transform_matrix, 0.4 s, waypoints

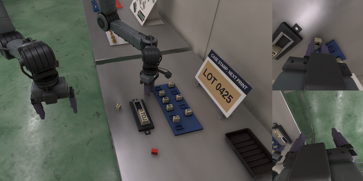R 489 -36 207, 0 0 -100, 0 -100 0, 94. L 288 351 27, 0 0 -100, -66 75 0, 24. Base. Camera 1000 94 712, -72 19 -67, 26 97 0
right matrix: 1.000 0.000 0.000 0.489 0.000 -1.000 0.000 -0.036 0.000 0.000 -1.000 0.207; gripper: 0.094
left matrix: -0.751 -0.661 -0.003 0.288 -0.661 0.751 0.002 0.351 0.001 0.004 -1.000 0.027; gripper: 0.024
base: 0.000 0.000 0.000

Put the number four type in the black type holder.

left matrix: -0.745 -0.667 -0.003 0.289 -0.667 0.745 0.002 0.350 0.001 0.004 -1.000 0.029; gripper: 0.018
